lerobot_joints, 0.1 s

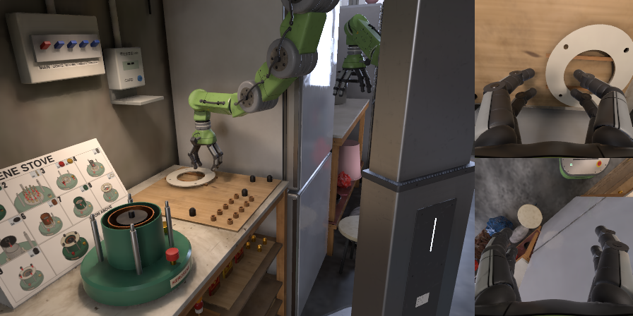R joints 14 -21 88 50 108 162 3, 467 -296 317, 0 0 -100, 0 100 0, 126, tips 18 -74 147, 18 74 147, -18 74 147, -18 -74 147. L joints 17 20 18 50 146 107 -9, 551 338 79, -1 0 -100, 74 67 -1, 60, tips 18 38 146, 18 -38 146, -18 -38 146, -18 38 146. Torso joints 843. Base. Camera -659 726 542, 87 -37 -33, -41 -91 -4
{"right_j1.pos": 14.3, "right_j2.pos": -20.9, "right_j3.pos": 88.3, "right_j4.pos": 50.2, "right_j5.pos": 107.7, "right_j6.pos": 161.8, "right_j7.pos": 3.4, "right_grip.pos": 100, "right_thumb_x.pos": 18.4, "right_thumb_y.pos": -73.8, "right_thumb_z.pos": 146.7, "right_index_x.pos": 18.4, "right_index_y.pos": 73.6, "right_index_z.pos": 146.7, "right_middle_x.pos": -18.4, "right_middle_y.pos": 73.6, "right_middle_z.pos": 146.7, "right_ring_x.pos": -18.4, "right_ring_y.pos": -73.7, "right_ring_z.pos": 146.7, "left_j1.pos": 16.6, "left_j2.pos": 19.8, "left_j3.pos": 18.2, "left_j4.pos": 49.5, "left_j5.pos": 145.9, "left_j6.pos": 106.9, "left_j7.pos": -8.6, "left_grip.pos": 48, "left_thumb_x.pos": 18.5, "left_thumb_y.pos": 38.0, "left_thumb_z.pos": 146.2, "left_index_x.pos": 18.4, "left_index_y.pos": -38.0, "left_index_z.pos": 146.2, "left_middle_x.pos": -18.4, "left_middle_y.pos": -37.7, "left_middle_z.pos": 146.5, "left_ring_x.pos": -18.4, "left_ring_y.pos": 37.9, "left_ring_z.pos": 146.5, "t1.pos": 843.2, "forward.pos": 0.0, "left.pos": 0.0, "turn_left.pos": 0.0}

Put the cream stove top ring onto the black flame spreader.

{"right_j1.pos": 14.4, "right_j2.pos": -21.2, "right_j3.pos": 88.5, "right_j4.pos": 50.2, "right_j5.pos": 107.7, "right_j6.pos": 161.9, "right_j7.pos": 3.3, "right_grip.pos": 100, "right_thumb_x.pos": 18.4, "right_thumb_y.pos": -73.8, "right_thumb_z.pos": 146.7, "right_index_x.pos": 18.4, "right_index_y.pos": 73.6, "right_index_z.pos": 146.7, "right_middle_x.pos": -18.4, "right_middle_y.pos": 73.6, "right_middle_z.pos": 146.7, "right_ring_x.pos": -18.4, "right_ring_y.pos": -73.6, "right_ring_z.pos": 146.7, "left_j1.pos": 16.0, "left_j2.pos": 22.1, "left_j3.pos": 14.6, "left_j4.pos": 47.2, "left_j5.pos": 148.8, "left_j6.pos": 100.7, "left_j7.pos": -6.2, "left_grip.pos": 48, "left_thumb_x.pos": 18.5, "left_thumb_y.pos": 38.4, "left_thumb_z.pos": 146.1, "left_index_x.pos": 18.4, "left_index_y.pos": -37.7, "left_index_z.pos": 146.5, "left_middle_x.pos": -18.4, "left_middle_y.pos": -37.8, "left_middle_z.pos": 146.5, "left_ring_x.pos": -18.4, "left_ring_y.pos": 37.5, "left_ring_z.pos": 146.4, "t1.pos": 843.2, "forward.pos": 0.0, "left.pos": 0.0, "turn_left.pos": 0.0}
